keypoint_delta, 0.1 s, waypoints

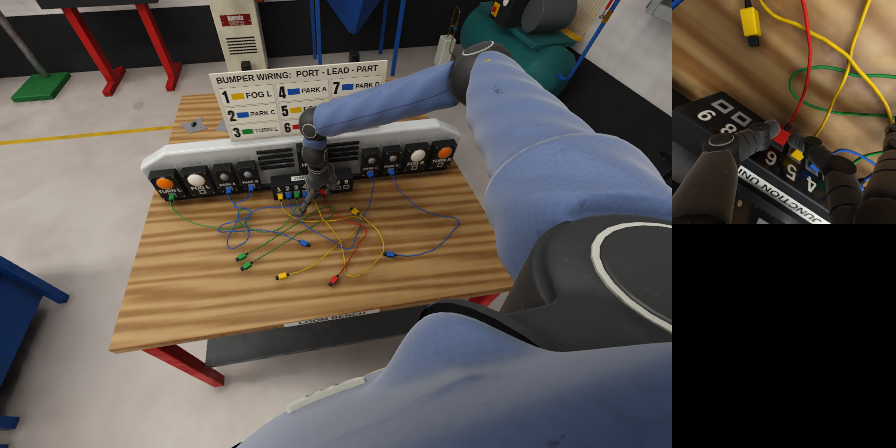R -47 842 789, 7 96 26, -77 22 -60, 66, tips 0 -17 178, 15 126 155, -15 16 178. Base. Head -30 53. Camera 1752, 0 80 60, 100 0 0

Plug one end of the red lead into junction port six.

R496501507490502493510496512t500503499i500499501m500491500 B500500501 E502500
